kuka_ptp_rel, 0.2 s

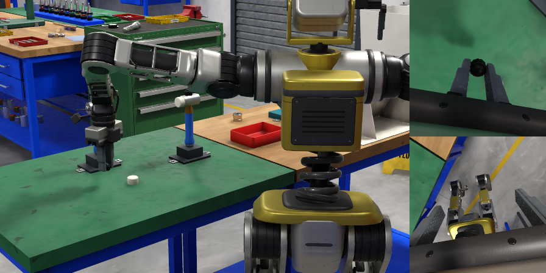R joints 119 35 -71 105 -54 116 -97, 316 -129 413, 0 0 -100, 0 -100 0, 110. L joints 48 113 -81 104 -81 58 56, 217 566 61, 0 0 -100, 91 -42 -1, 23. Torso joints 402. Base. Camera -1504 145 689, 95 8 -30, 8 -100 -1

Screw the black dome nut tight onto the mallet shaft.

R: PTP_REL {A1 -0.04, A2 0.10, A3 0.00, A4 0.11, A5 -0.01, A6 -0.04, A7 -0.01}
L: PTP_REL {A1 2.06, A2 0.49, A3 6.44, A4 -1.26, A5 1.56, A6 8.35, A7 13.51}
L: GRIP(0.4)
